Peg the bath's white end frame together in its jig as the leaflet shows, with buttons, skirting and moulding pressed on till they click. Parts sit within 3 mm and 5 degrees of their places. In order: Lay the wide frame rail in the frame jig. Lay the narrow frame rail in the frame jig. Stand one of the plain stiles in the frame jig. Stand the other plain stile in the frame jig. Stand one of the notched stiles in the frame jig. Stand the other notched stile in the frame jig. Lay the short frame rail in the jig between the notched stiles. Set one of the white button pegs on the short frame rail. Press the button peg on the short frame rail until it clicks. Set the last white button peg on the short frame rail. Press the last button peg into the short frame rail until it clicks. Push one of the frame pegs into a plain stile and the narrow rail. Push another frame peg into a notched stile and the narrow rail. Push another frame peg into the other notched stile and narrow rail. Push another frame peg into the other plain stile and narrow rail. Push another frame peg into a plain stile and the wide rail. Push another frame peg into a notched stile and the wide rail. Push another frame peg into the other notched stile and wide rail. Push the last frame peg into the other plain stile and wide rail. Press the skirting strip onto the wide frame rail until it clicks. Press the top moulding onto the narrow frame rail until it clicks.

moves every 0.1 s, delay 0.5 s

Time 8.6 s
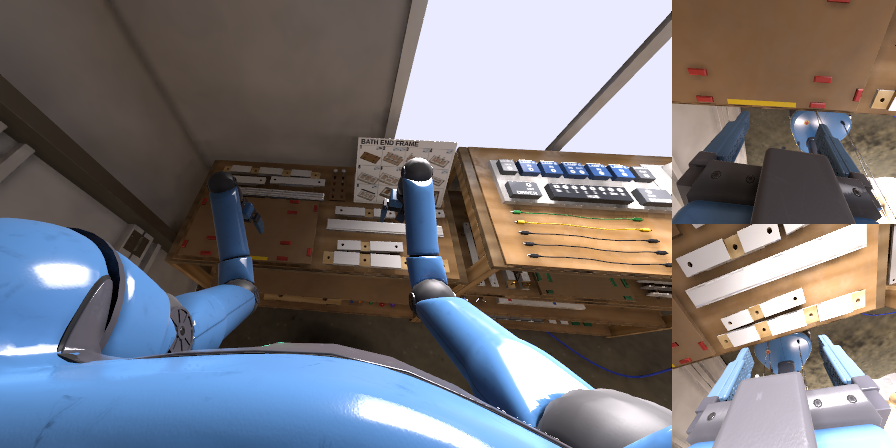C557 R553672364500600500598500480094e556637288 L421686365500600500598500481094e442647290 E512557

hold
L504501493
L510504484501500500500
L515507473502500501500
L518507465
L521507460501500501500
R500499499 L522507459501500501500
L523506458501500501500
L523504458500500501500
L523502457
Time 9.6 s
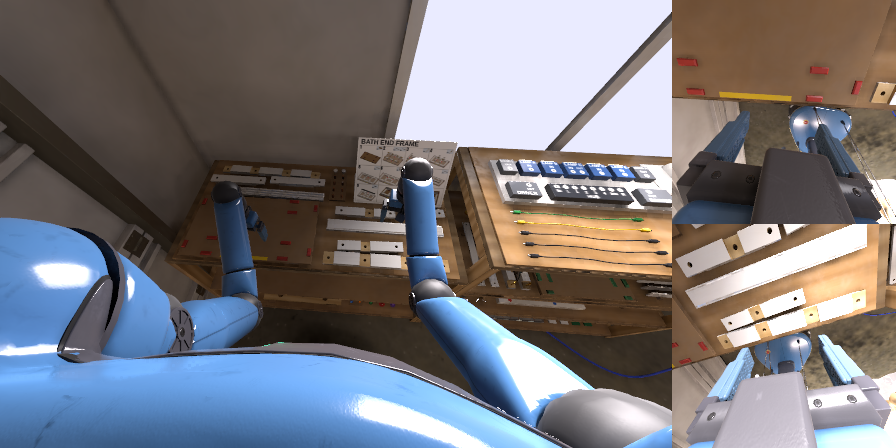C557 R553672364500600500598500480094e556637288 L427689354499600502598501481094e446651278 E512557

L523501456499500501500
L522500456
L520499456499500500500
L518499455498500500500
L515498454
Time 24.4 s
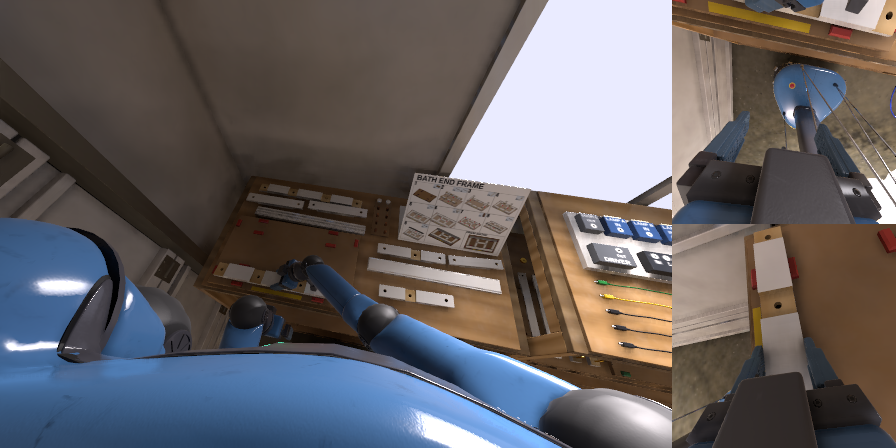C557 R443725330434574510519504598056e526640273 L455693280500600500598500481094e443634201 E512557

hold
R500500501501500500514
R500500501500500500512
hold
hold
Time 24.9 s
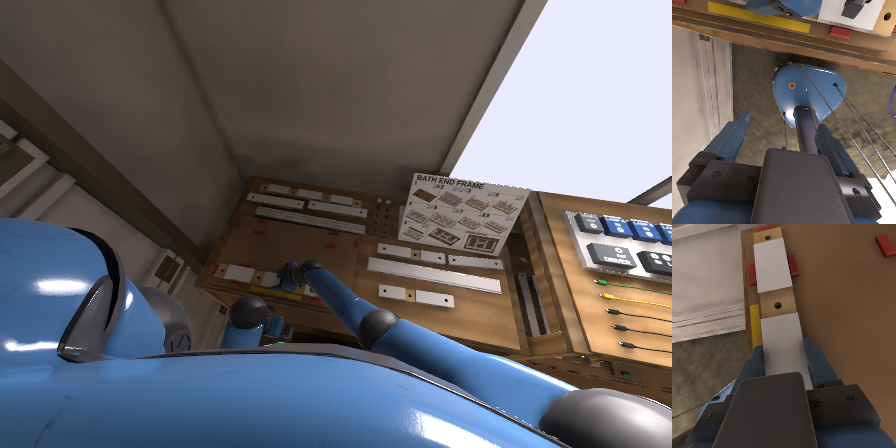C557 R443726330435575512519500598056e526640271 L455693280500600500598500481094e443634201 E512557

hold
hold
hold
hold
hold
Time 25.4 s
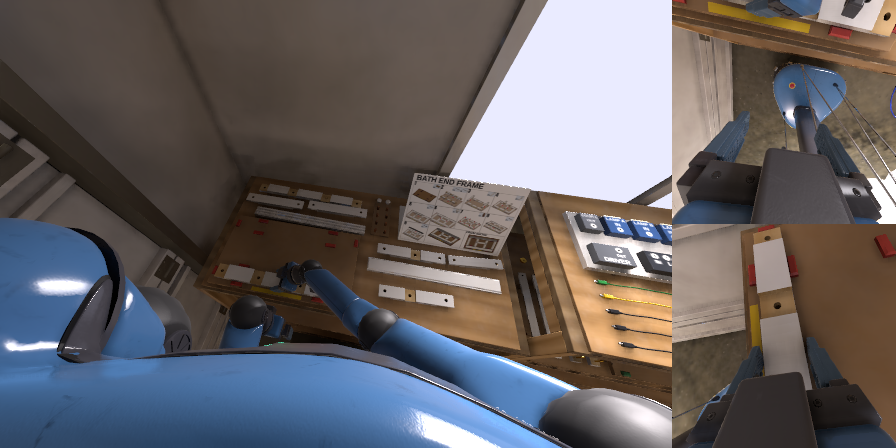C557 R443726330435575512519500598068e526640272 L455693280500600500598500481094e443634201 E512557

R500488500
R503476501
R515473508499501500500
R529475515497502500491
R538480520497502500500
R543485521498502500500
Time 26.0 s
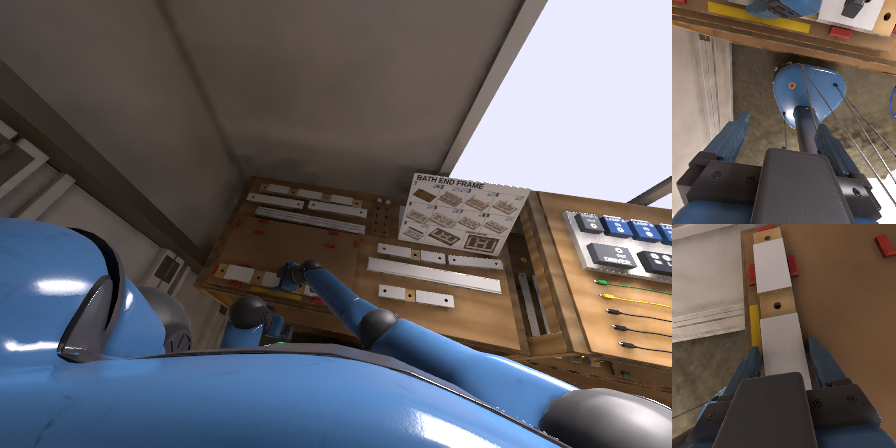C557 R443726330435575512518500598068e527641270 L455693280500600500598500481094e443634201 E512557

R544488518498503500500
R544488513498504500500
R545487508499505499500
R546488504500506499500
R547487498501507499500
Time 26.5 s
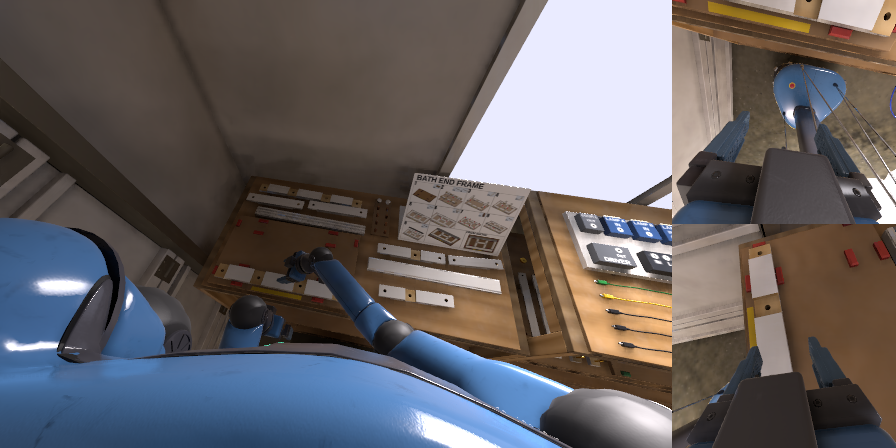C557 R459712338435575512522503598059e538646267 L455693280500600500598500481094e443634201 E512557

R548486493502507499500
R547486490502508498500
R545486488502509498500
R540486488502508498500
R534487489502507499500
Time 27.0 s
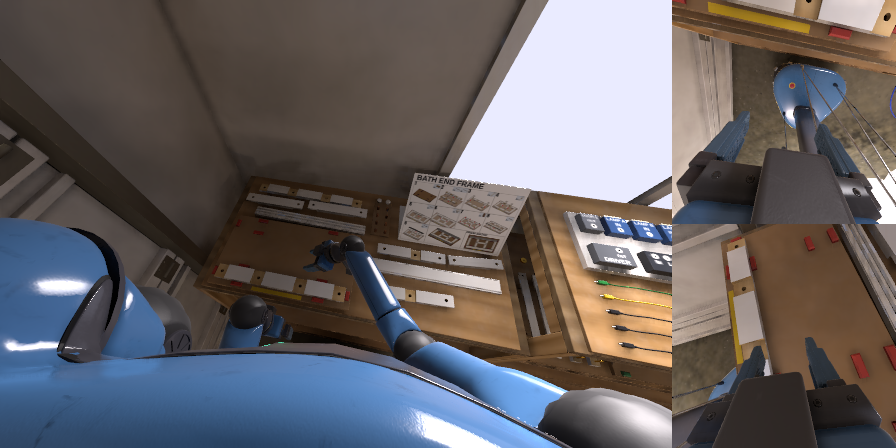C557 R481706343437576516530504595059e549651258 L455693280500600500598500481094e443634201 E512557

R527490491501506499500
R520493493501505499500
R511496497
hold
hold
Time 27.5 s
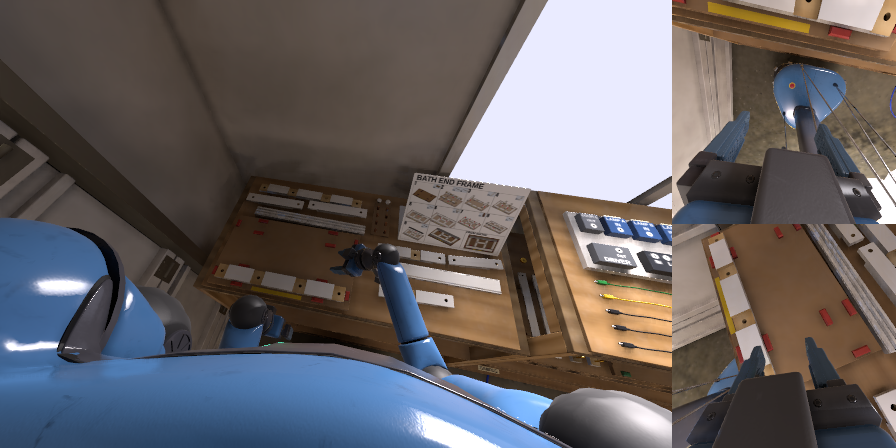C557 R506697337443577528544500590059e556654241 L455693280500600500598500481094e443634201 E512557

hold
hold
B499502506
B498505515
B496508526
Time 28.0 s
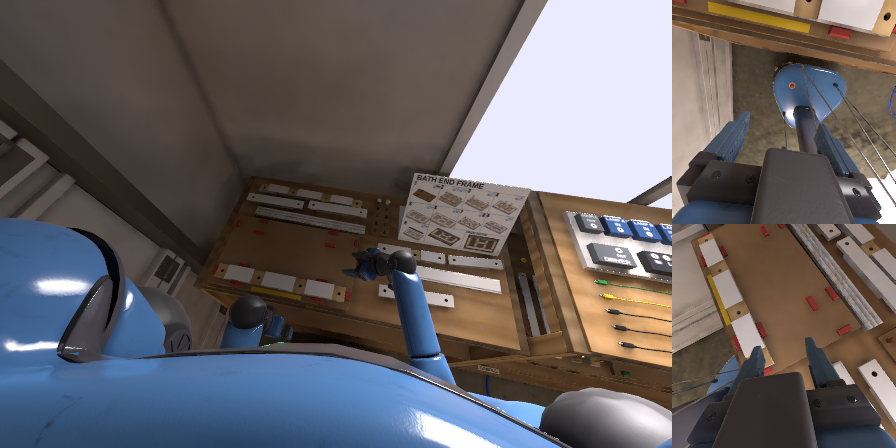C557 R513695335445577533549498587059e557654236 L455693280500600500598500481094e443634201 E512557

B494510536
B493513545
B492516554
B490518561
B488520568
B488521572
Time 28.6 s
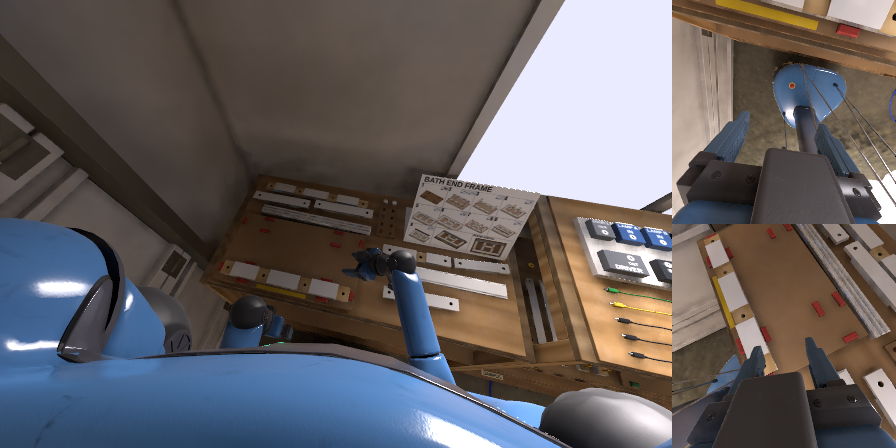C557 R512695335445577533549498587059e555654237 L455692280500600500598500481094e442634199 E512557

B488521576
B487522578
B487522577
B487522576
B487521574
